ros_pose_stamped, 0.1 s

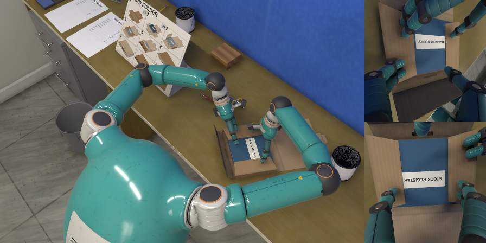R 496 -163 45, -14 18 -97, 69 72 3, 124, tips 0 -67 148, 12 73 147, -12 74 146. L 466 -70 67, -12 -48 -87, -70 -58 42, 79, tips 0 48 146, 12 -48 147, -12 -47 147. Base. Camera -272 -508 1302, 43 42 -80, 62 -78 -7
right_pose: {position: {x: 0.4961, y: -0.1629, z: 0.0455}, orientation: {x: -0.368, y: -0.923, z: -0.057, w: 0.097}}
right_gripper: {position: 0.1239}
right_thumb: {thumb_x: 0.0000, thumb_y: -0.0674, thumb_z: 0.1482}
right_index: {index_x: 0.0115, index_y: 0.0735, index_z: 0.1471}
right_middle: {middle_x: -0.0115, middle_y: 0.0739, middle_z: 0.1463}
left_pose: {position: {x: 0.4656, y: -0.0699, z: 0.0666}, orientation: {x: 0.888, y: -0.381, z: 0.039, w: 0.252}}
left_gripper: {position: 0.0787}
left_thumb: {thumb_x: 0.0000, thumb_y: 0.0482, thumb_z: 0.1457}
left_index: {index_x: 0.0115, index_y: -0.0480, index_z: 0.1469}
left_middle: {middle_x: -0.0115, middle_y: -0.0471, middle_z: 0.1470}
base: {forward: 0.0000, left: 0.0000, turn_left: 0.000}

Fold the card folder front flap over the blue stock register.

right_pose: {position: {x: 0.4945, y: -0.1647, z: 0.0415}, orientation: {x: -0.365, y: -0.924, z: -0.050, w: 0.103}}
right_gripper: {position: 0.1260}
right_thumb: {thumb_x: 0.0000, thumb_y: -0.0724, thumb_z: 0.1462}
right_index: {index_x: 0.0115, index_y: 0.0740, index_z: 0.1463}
right_middle: {middle_x: -0.0115, middle_y: 0.0740, middle_z: 0.1462}
left_pose: {position: {x: 0.4659, y: -0.0702, z: 0.0660}, orientation: {x: 0.888, y: -0.381, z: 0.039, w: 0.253}}
left_gripper: {position: 0.0797}
left_thumb: {thumb_x: 0.0000, thumb_y: 0.0476, thumb_z: 0.1457}
left_index: {index_x: 0.0115, index_y: -0.0485, index_z: 0.1472}
left_middle: {middle_x: -0.0115, middle_y: -0.0483, middle_z: 0.1468}
base: {forward: 0.0001, left: 0.0000, turn_left: 0.000}
